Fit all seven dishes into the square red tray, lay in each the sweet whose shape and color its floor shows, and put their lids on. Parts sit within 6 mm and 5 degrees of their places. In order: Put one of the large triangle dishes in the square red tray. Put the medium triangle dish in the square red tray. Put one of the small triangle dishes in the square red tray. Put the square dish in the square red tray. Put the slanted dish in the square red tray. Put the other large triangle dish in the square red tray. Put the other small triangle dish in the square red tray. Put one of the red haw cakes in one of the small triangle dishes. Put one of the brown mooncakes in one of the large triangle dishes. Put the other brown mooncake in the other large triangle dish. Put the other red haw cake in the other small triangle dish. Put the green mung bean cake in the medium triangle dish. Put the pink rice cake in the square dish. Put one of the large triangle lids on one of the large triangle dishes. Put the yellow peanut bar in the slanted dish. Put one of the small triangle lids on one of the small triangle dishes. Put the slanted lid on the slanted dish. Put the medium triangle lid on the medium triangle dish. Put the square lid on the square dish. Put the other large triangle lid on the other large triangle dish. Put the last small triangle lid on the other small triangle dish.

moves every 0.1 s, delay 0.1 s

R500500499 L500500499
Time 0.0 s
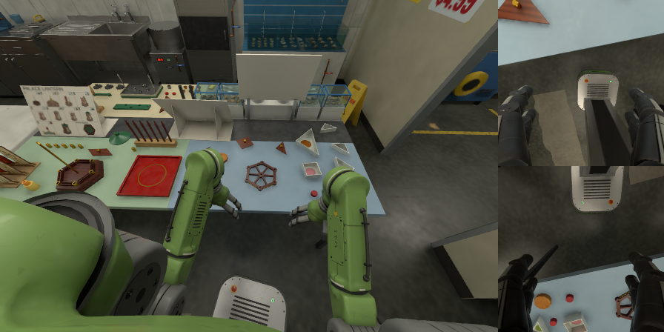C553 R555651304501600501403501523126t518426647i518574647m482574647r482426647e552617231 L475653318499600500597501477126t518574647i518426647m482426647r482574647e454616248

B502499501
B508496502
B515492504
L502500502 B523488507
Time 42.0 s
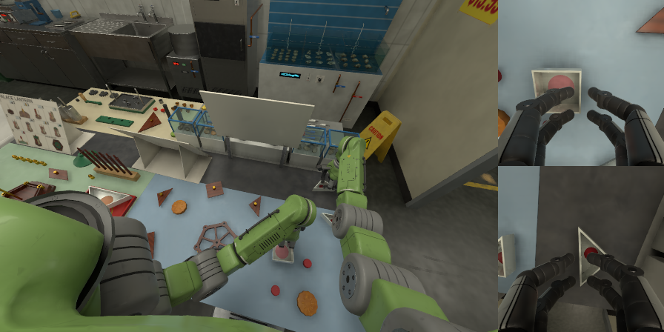C553 R598683365501600499501501600016t518484646i518516647m482516647r482484647e572619290 L536685303499600499511501599018t518516647i518483646m482483647r482517647e472639263

L498499499
hold
hold
R498500500
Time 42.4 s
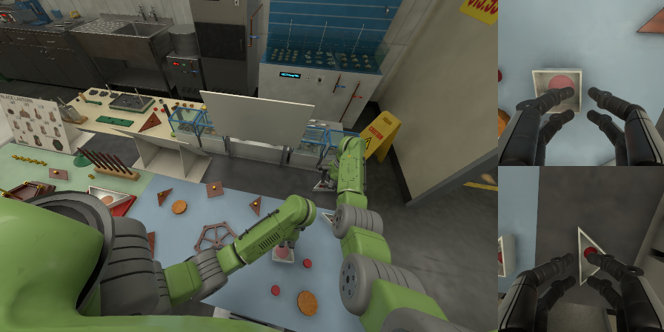C553 R598683365501600499501501600016t518484646i518516647m482516647r482484647e572619290 L536685303499600499511501599018t518516647i518483646m482483647r482517647e472639263

hold
hold
hold
R499501498 L499503499500499500500
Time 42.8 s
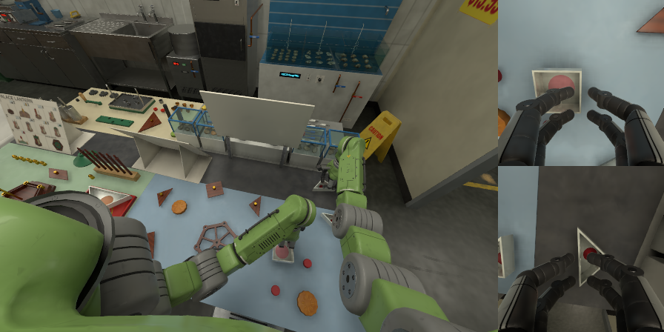C553 R598683365501600499501501600016t518484646i518516647m482516647r482484647e572619290 L536685303499600499512501599018t518516647i518483646m482483647r482517647e472639263

R499505497 L499506499
R499511497 L499511500501499499500
R499515497 L499515500
R499517497 L499518499
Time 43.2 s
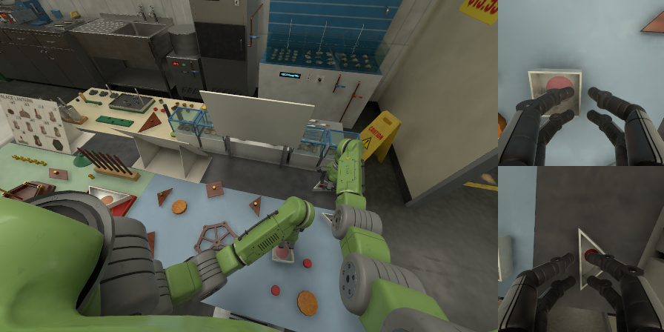C553 R598688364501600499501501600016t518484646i518516647m482516647r482484647e572620290 L536690303500600499510501599018t518516647i518483646m482483647r482517647e471641263

R499516497 L499518499
R499512498500501500500 L498514499
R499508498 L499509499
R499503499 L499504500
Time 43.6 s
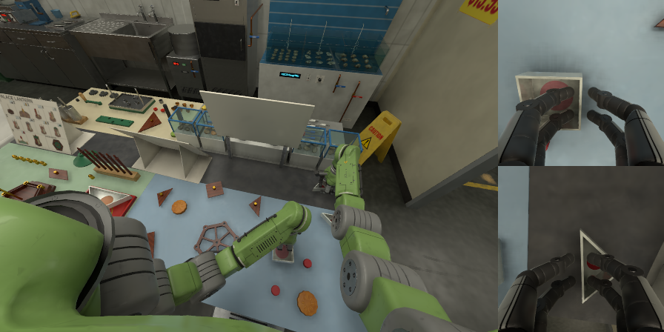C553 R598694364501600499502501600015t518484646i518516647m482516647r482484647e572620290 L536696303500600499510501599018t518516647i518483646m482483647r482517647e470642262

L499501499
hold
hold
Rt500502500i500497500m500497500r500504500 Lt500497500i500502501m500504500r500497500
Rt500505500i500494500m500495500r500506500 Lt500495500i500504501m500506500r500495500
